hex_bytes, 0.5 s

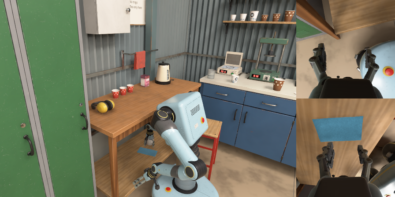R 39 1175 1704, -1 100 0, 94 1 -34, 68. L -24 1071 1101, -46 83 31, 75 18 64, 104. Camera 1449, 1 36 93, 100 -2 0

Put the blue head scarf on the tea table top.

8F88A1B9480080080056B800800800800800800000
